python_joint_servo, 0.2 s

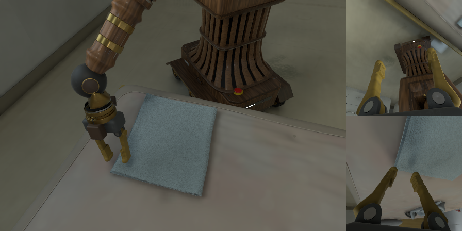R joints 99 32 -39 62 72 -44 127, 441 -656 63, 29 -3 -95, 60 79 16, 35. L joints 119 22 82 100 116 89 -104, 409 51 371, 0 0 -100, 0 -100 0, 100. Torso joints 20. Camera 795 -629 567, -61 24 -75, 42 91 -5
right.servo_j([1.736, 0.564, -0.686, 1.085, 1.262, -0.774, 2.223])
right.gripper.move(0.035)
left.servo_j([2.083, 0.383, 1.429, 1.738, 2.029, 1.549, -1.824])
left.gripper.move(0.100)
torso.move(0.020)

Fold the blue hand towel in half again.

right.servo_j([1.670, 0.583, -0.646, 1.028, 1.282, -0.745, 2.259])
left.servo_j([2.083, 0.383, 1.429, 1.737, 2.030, 1.550, -1.824])
